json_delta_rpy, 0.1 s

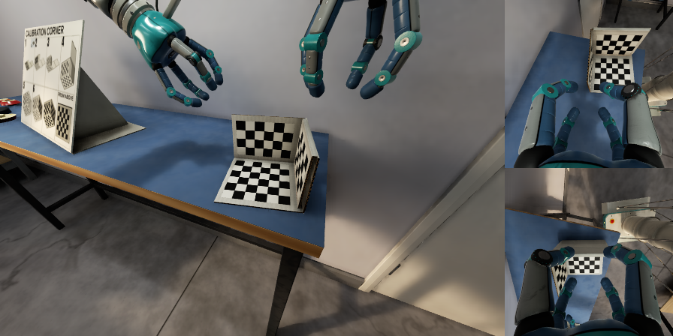R 396 -86 1002, 0 0 -100, -62 78 0, 59, tips 0 -36 123, 36 0 123, 0 36 123, -36 0 123. L 504 108 971, 0 -68 -74, -75 -49 45, 46, tips 0 30 123, 30 0 123, 0 -30 123, -30 0 123. Base. Head 3 36. Camera 165 5 1036, 81 4 -58, 5 -100 0

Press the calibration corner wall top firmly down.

{"right": {"position": {"x": -0.7, "y": -0.2, "z": 0.5}}, "left": {"position": {"x": -0.6, "y": 0.0, "z": 0.4}}}
